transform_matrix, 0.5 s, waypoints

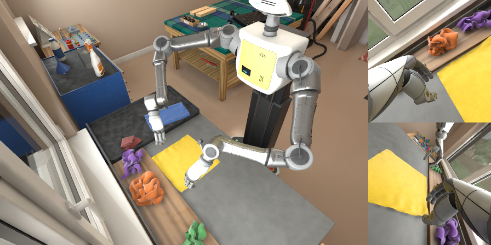R 675 -161 99, 23 11 -97, 25 96 16, 38, tips 14 23 134, 25 78 135, 7 78 135, -11 78 131. L 668 163 97, -12 -10 -99, -99 -1 12, 38, tips 14 -24 134, 25 -78 136, 7 -78 136, -11 -79 131. Base. Camera 975 611 1061, -37 -59 -72, -81 58 -7
right matrix: -0.943 0.245 0.226 0.675 0.274 0.955 0.108 -0.161 -0.189 0.164 -0.968 0.099; gripper: 0.038; thumb: 0.014 0.023 0.134; index: 0.025 0.078 0.135; middle: 0.007 0.078 0.135; ring: -0.011 0.078 0.131
left matrix: 0.018 -0.993 -0.117 0.668 -0.995 -0.006 -0.099 0.163 0.098 0.118 -0.988 0.097; gripper: 0.038; thumb: 0.014 -0.024 0.134; index: 0.025 -0.078 0.136; middle: 0.007 -0.078 0.136; ring: -0.011 -0.079 0.131
base: 0.000 0.000 0.000

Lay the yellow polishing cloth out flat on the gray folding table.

right matrix: -0.644 0.757 0.111 0.644 0.763 0.646 0.021 -0.150 -0.056 0.098 -0.994 0.092; gripper: 0.040; index: 0.025 0.079 0.135; middle: 0.007 0.079 0.135; ring: -0.011 0.079 0.131
left matrix: 0.048 -0.997 -0.067 0.640 -0.998 -0.045 -0.045 0.144 0.042 0.069 -0.997 0.088; gripper: 0.039; thumb: 0.014 -0.023 0.134; index: 0.025 -0.078 0.135; middle: 0.007 -0.079 0.136; ring: -0.011 -0.080 0.131
